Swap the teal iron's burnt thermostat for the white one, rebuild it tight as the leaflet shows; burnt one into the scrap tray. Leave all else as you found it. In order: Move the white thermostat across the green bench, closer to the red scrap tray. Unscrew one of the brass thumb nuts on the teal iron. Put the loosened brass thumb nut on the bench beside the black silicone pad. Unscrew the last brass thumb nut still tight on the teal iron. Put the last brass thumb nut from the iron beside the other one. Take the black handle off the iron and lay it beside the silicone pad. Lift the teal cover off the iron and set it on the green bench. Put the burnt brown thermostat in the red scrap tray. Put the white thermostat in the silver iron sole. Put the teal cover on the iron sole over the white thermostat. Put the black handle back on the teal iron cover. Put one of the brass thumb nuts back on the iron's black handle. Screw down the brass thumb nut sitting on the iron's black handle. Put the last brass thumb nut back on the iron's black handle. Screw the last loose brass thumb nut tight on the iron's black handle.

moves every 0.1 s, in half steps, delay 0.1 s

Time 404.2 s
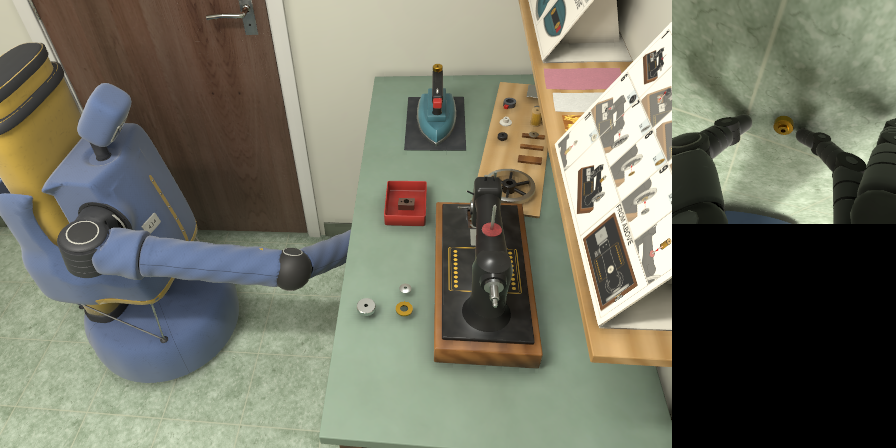C544 R481946591471596498523505403109t500446676i515627655m485528678e442810522

hold
hold
R498500501m500505502
R497498499
hold
R497500499
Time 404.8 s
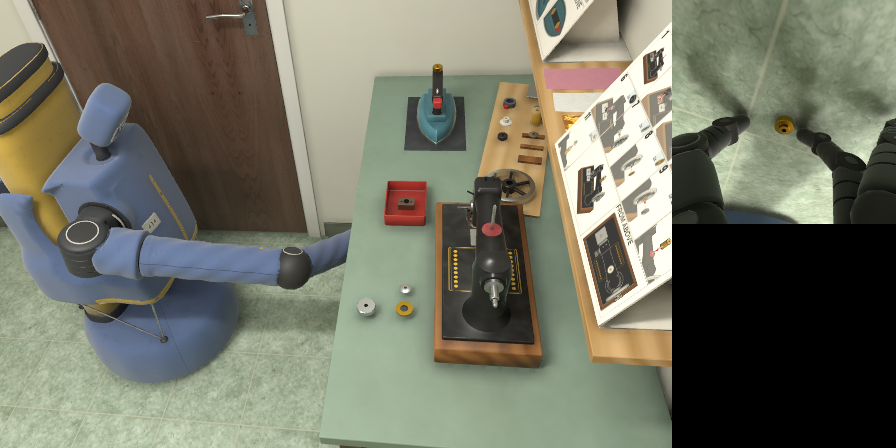C544 R480946591471596498523505403112t500443676i515627655m485529679e442810522

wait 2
Rt500504499m500503500
Rt500513500m500502500
Rt500513500m500496499
Rt500512500m500493500
Rt500511500
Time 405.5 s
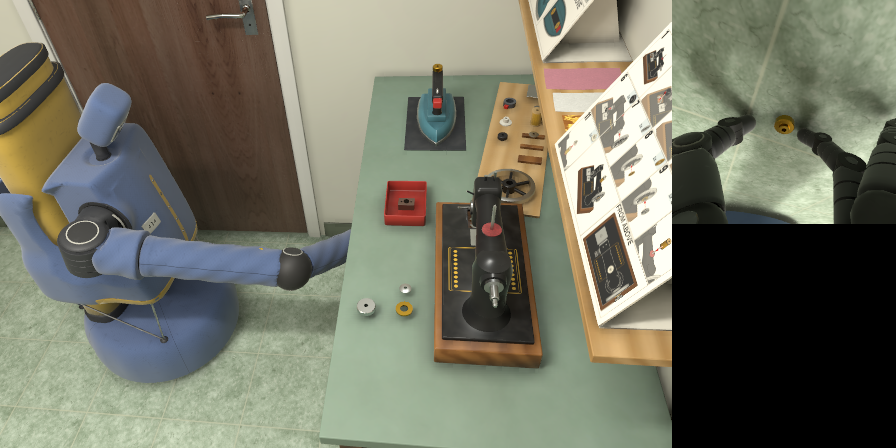C544 R480946591471596498523505403100t500455675i515627655m485529678e442810522

Rt500511500m500493500
Rt500511499m500496499
Rt500512498m500501500
Rt500512498m500504500
Rt500511498
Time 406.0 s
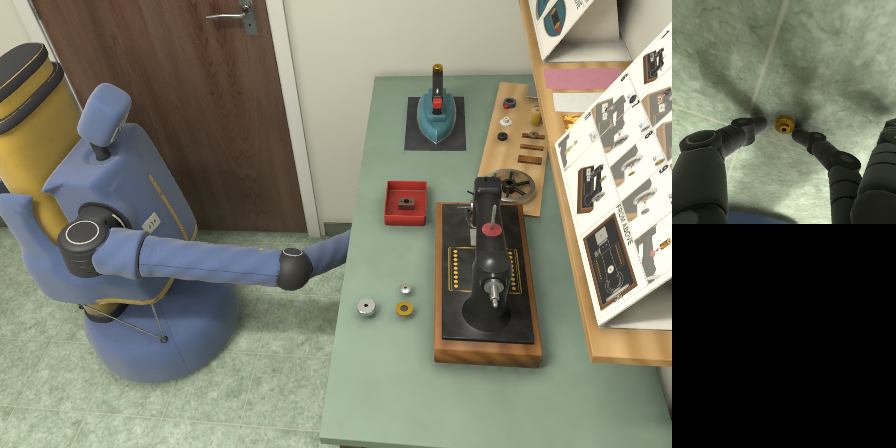C544 R480946591471596499523506403082t500470674i515627655m485523678e442810521

Rt500508500m500505501
Rt500503502m500507501
Rt500497503m500508501
Rt500503503m500496501
Rm500496501
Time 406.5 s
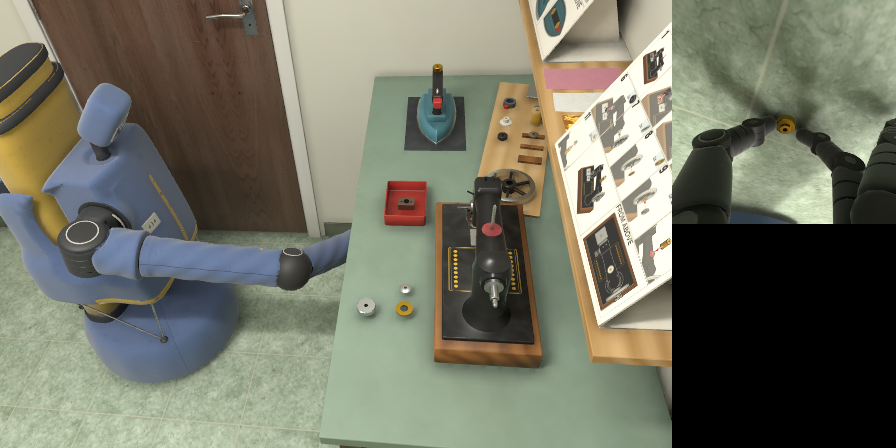C544 R480946591471596498523505403078t500478675i515627655m485530679e442810521

Rt500504502m500495500
Rt500504501m500493499
Rm500493499
Rt500503499m500493499
Rt500502498m500492499
Rt500499498m500492498
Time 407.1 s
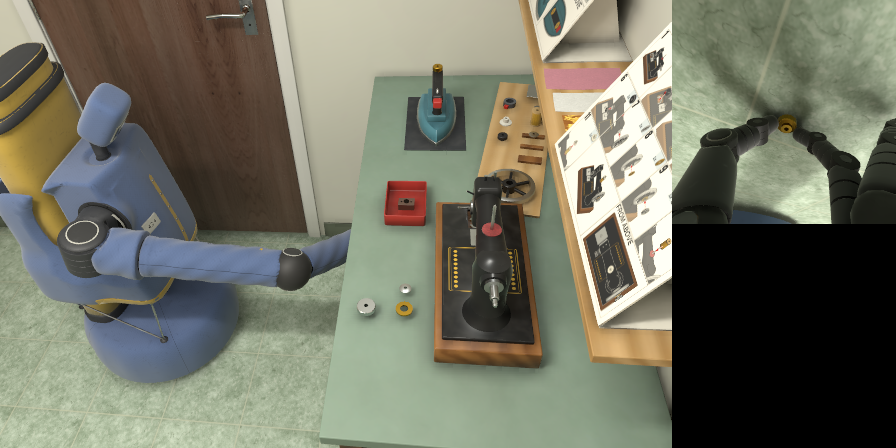C544 R480946591471596499523506403072t500481678i515627655m485523679e442810521

Rt500497498m500491498
Rt500498498m500490497
Rt500500499m500490497
Rt500503500m500490497
Rt500506501m500490497
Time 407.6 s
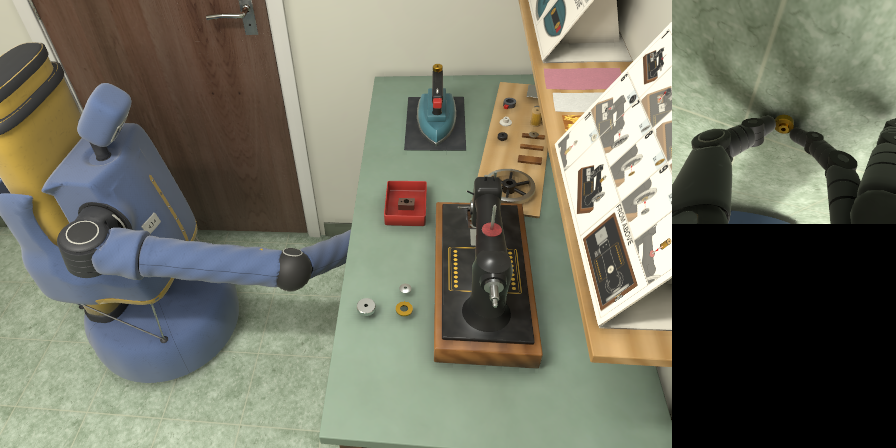C544 R480946591471596498523505403073t500477675i515627655m485519678e442810521

Rt500504502
R498500501t500504502
R498500501t500506501
R497496499t500507499
R497494499t500508497
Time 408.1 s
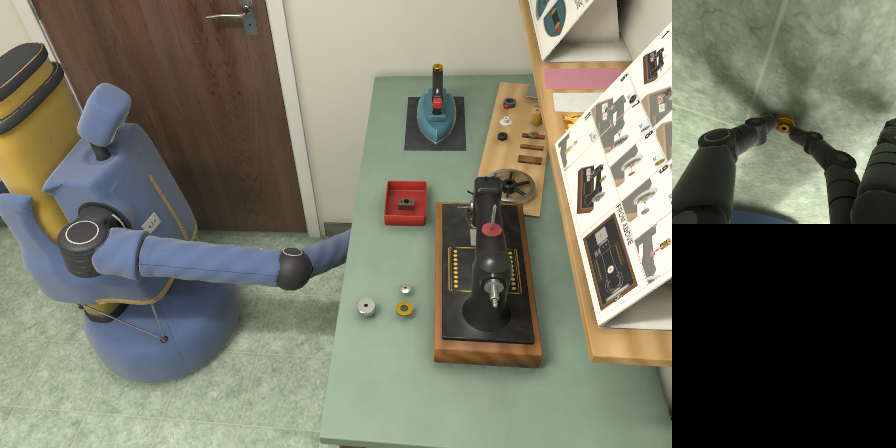C544 R480945591471596499523506403071t500479679i515627655m485518678e443809521

R499494498t500505497m500492497
R500492500t500501497
R500492500t500499498
R500492500t500499498m500493497
hold
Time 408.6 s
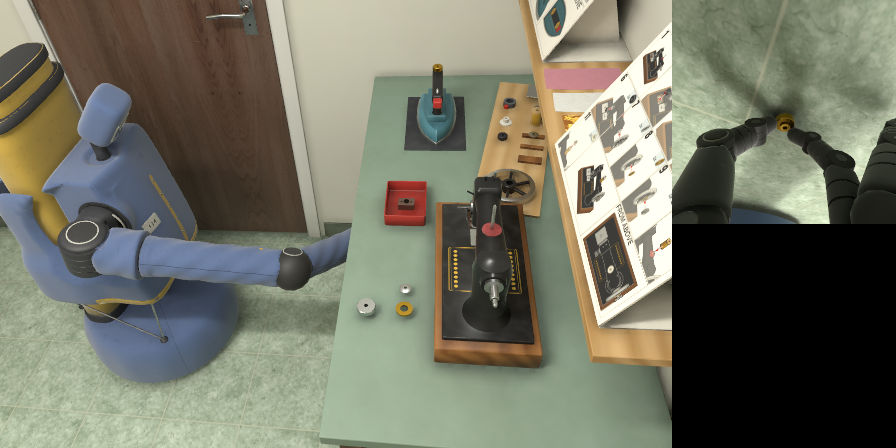C544 R480944591471596498523505403071t500478677i515627655m485515677e443808520

hold
hold
R500496500498500494500
R498496501498500485500
R496494500498500475500
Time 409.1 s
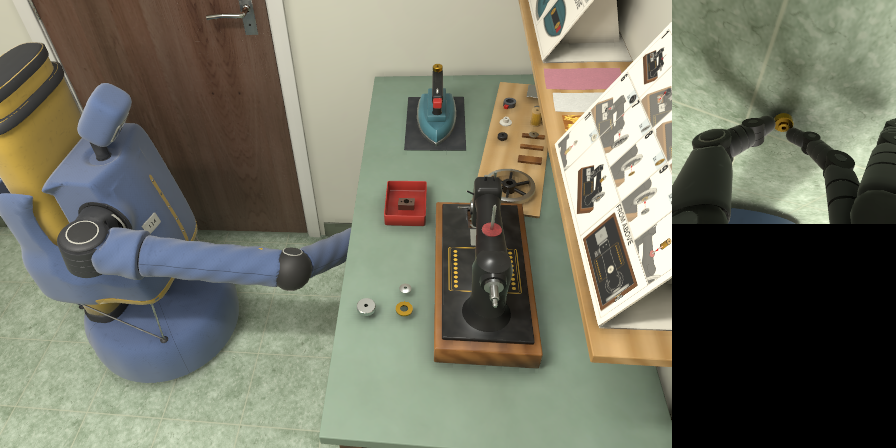C544 R480944591474597498523504403071t500477676i515627655m485514677e443807518

R496494500499500468500t500505501m500504502
R496494500497500466500t500504502m500506503
R494494502497500466500t500504502m500508503
R494494502498500463500t500501500m500502500
R494496502498500463500t500500499m500498499
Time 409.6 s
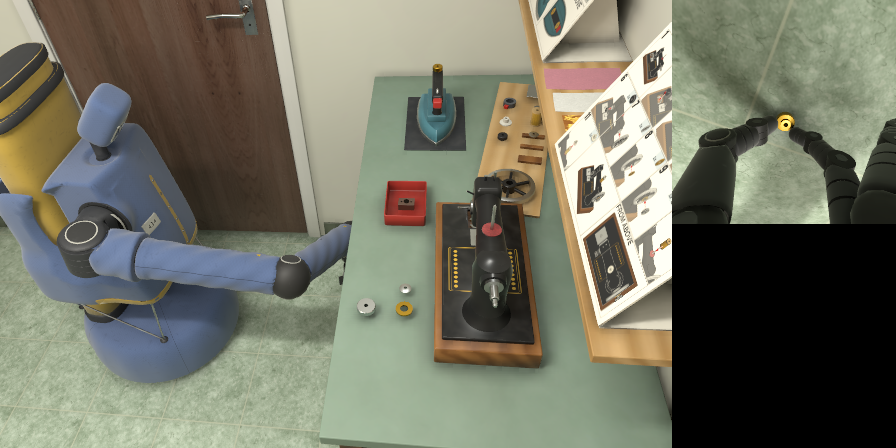C544 R480943591503600495523495403070t500481678i515627655m485520680e442803507

R493498500498500463500t500499499
R491498501498500463500m500497499
R491498501496500464500
R493500500496500464500
R494500502496500464500
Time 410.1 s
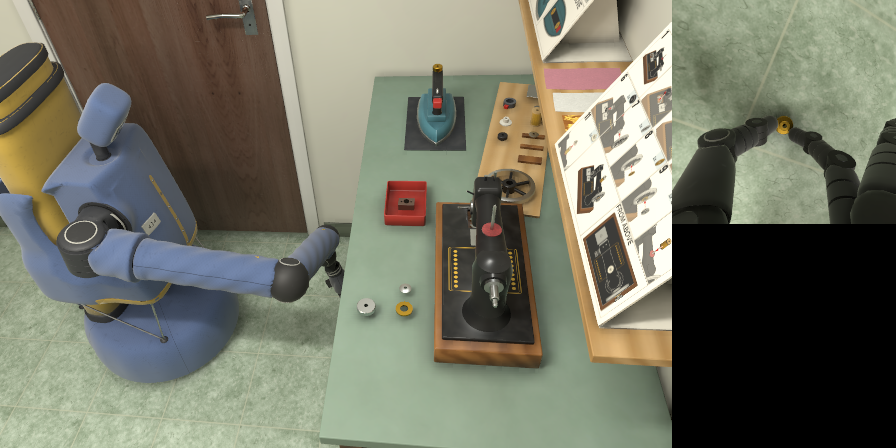C544 R479942591536593493520485403069t500480677i515627655m485517678e442802506

R494500502496500464500
R493500500496500464500
R493500500498500463500
R494500502498500463500
R494500502496500464500e488562519
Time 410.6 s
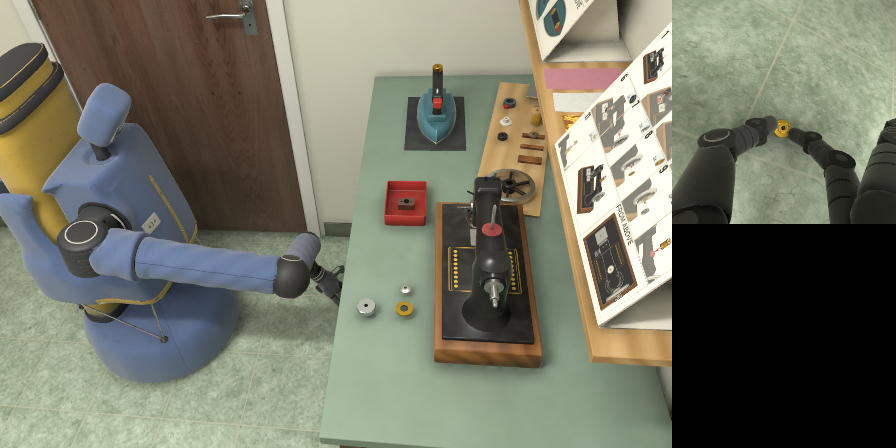C544 R478942591564577492514478403069t500480677i515627655m485517678e442807513

R494502502495500463500e481590503
R493504500495500463500
R494502502496500467500e470596498
R497500502496500472500e466592484
R496504498498502478500
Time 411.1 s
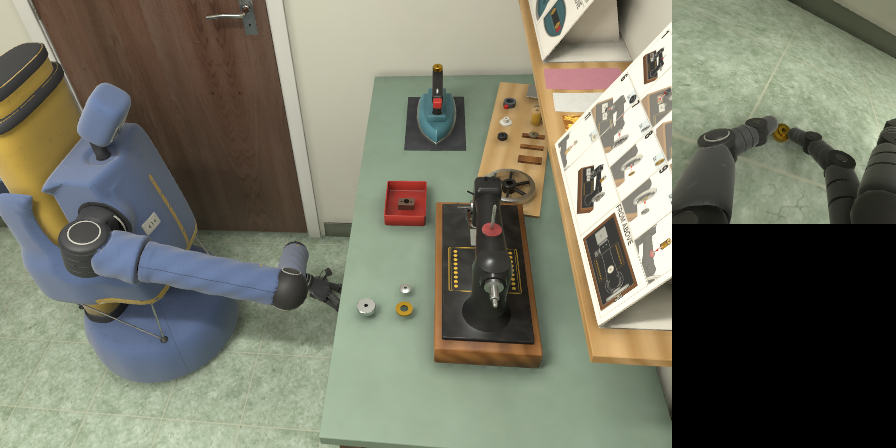C544 R477942592583555490507473404069t500480677i515627655m485517678e436829511

R499502498499500484500
R497500499499500491500
R500498500
hold
hold
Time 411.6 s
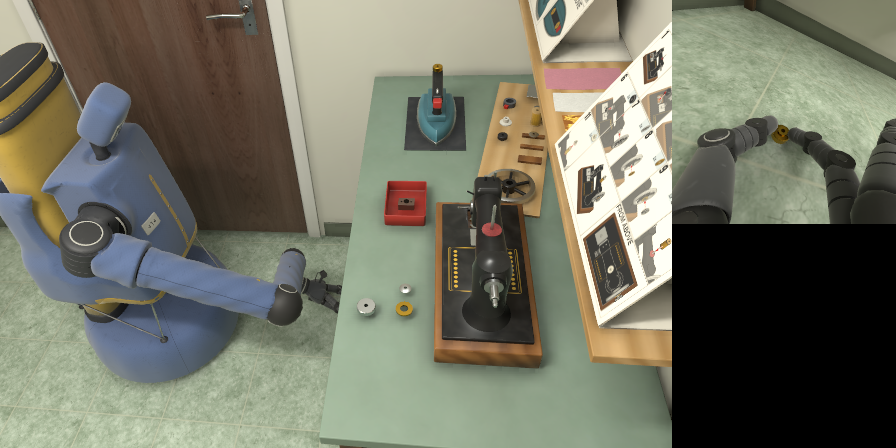C544 R477942591588547490504471404069t500480677i515627655m485517678e433835511

R500490500
R500484500e499500479
R502486499501500509500e503486475
R502492496502500518500e513464483
R504488500502500529500
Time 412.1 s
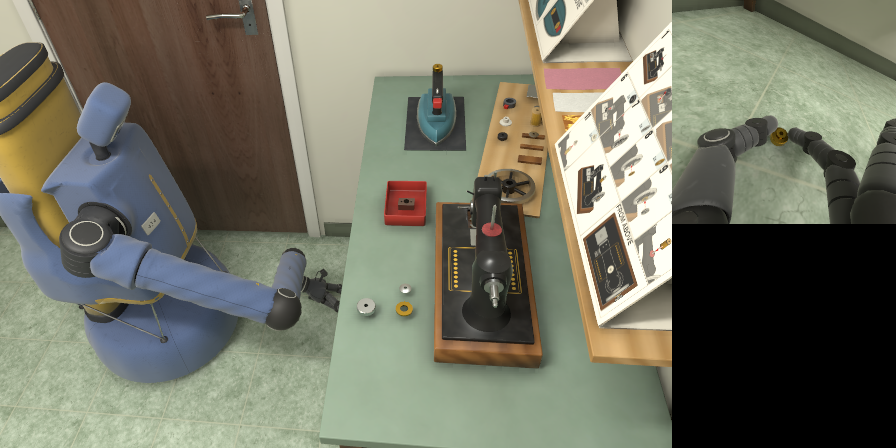C544 R477940591586550490505472404069t500480677i515627655m485517678e433834506

R506488498501500539500
R506486498503500546500
R509486499504500547500
R509486499504500547500
R509488499504500547500e512446481
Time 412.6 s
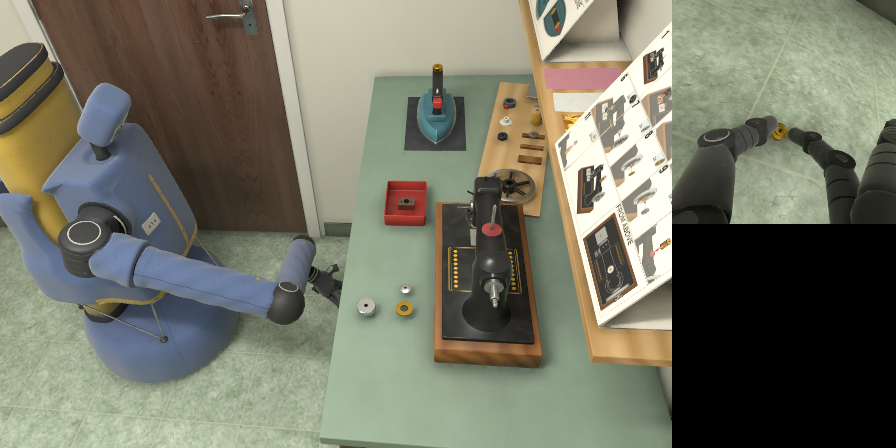C544 R478939591562578491514478404069t500480677i515627655m485517678e437819499

R511488498504500547500e510452486
R511488498504498547500e504472488
R510492496504498547500
R511492498504500547500
R507494500503500543500
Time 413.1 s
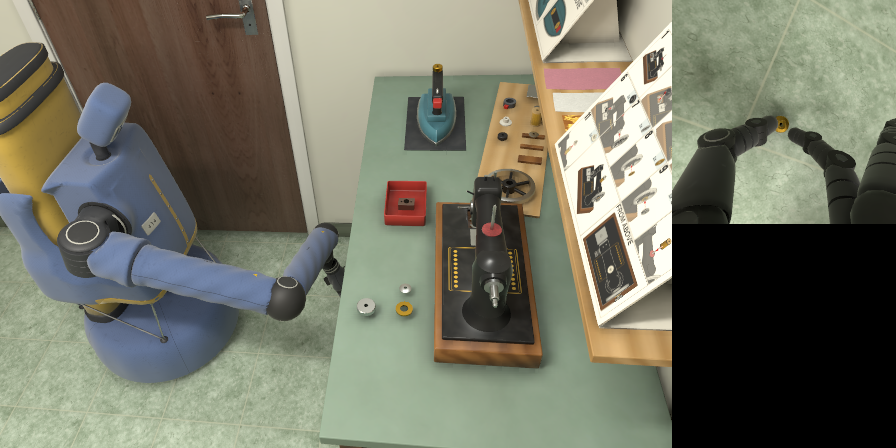C544 R480937591526597494522489403069t500480677i515627655m485517678e439812498

R506494498503500534500
R504496500502500525500e506496525
R504496500502500518500e508490523
R503496501501500509500
hold
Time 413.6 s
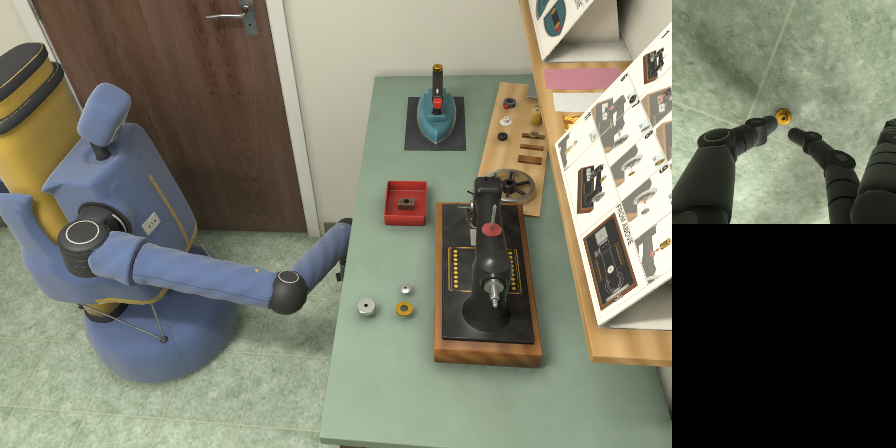C544 R480937590501600496524496403069t500480677i515627655m485517678e440810502

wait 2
Rt500496501i500499500m500504501
Rt500479506i500491508m500521506
Rt500456507i500478516m500544506
Rt500439500i500477516m500561500
Rt500453495i500477513m500550495
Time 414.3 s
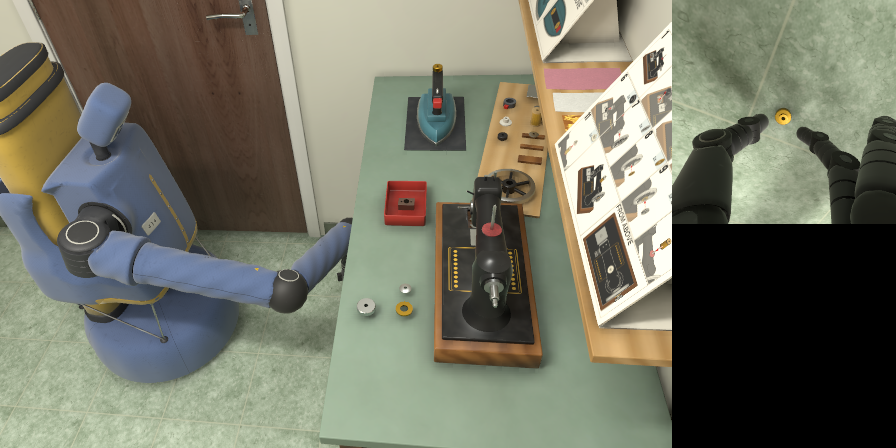C544 R480937591501600496524496403107t500449684i515609669m485547685e440810502

Rt500471492i500487505m500532493
Rt500488495i500496500
Ri500500498m500506498
hold
Rt500510500i500492500m500492500
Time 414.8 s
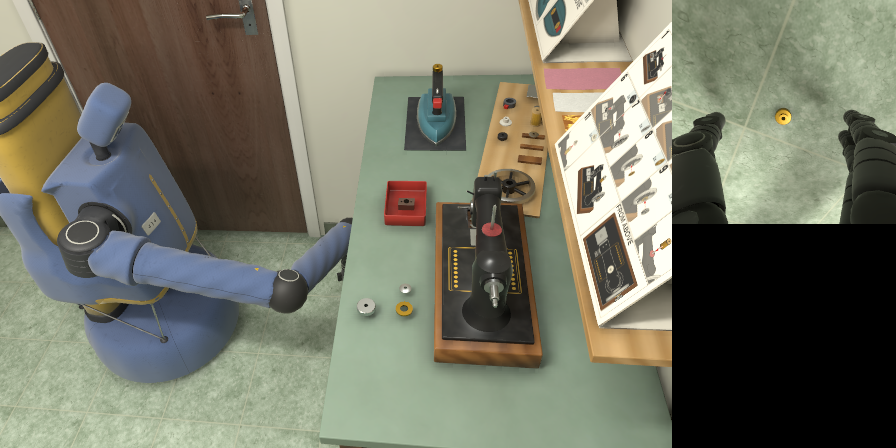C544 R480937591501600497524496403152t500409676i515590678m485590678e440810502

Rt500513500i500488500m500488500
Rt500512500i500489500m500489500
Rt500508500i500490499m500490499
Rt500506500i500490499m500490499
Rt500505500i500489500m500490500
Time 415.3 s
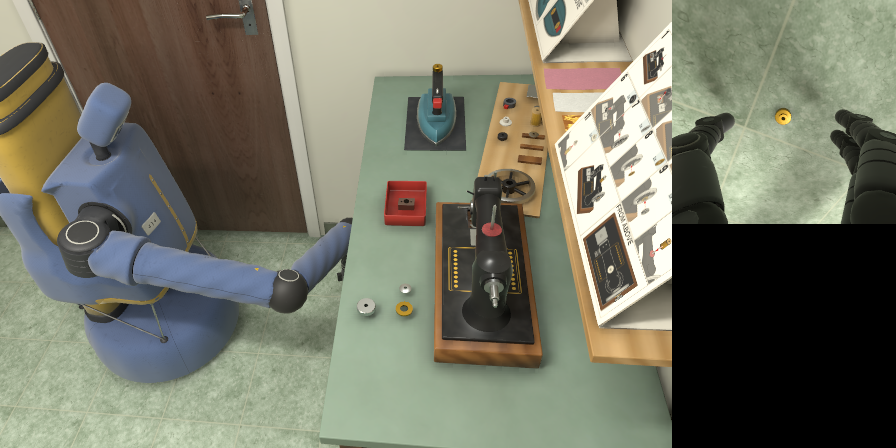C544 R480937591501600496524496403127t500424677i515574678m485574678e440810502

Rt500506500i500488500m500489500
Rt500507500i500488500m500488500
Rt500507500i500488500m500489500
Rt500508500i500488500m500488500
Rt500508500i500488499m500488500
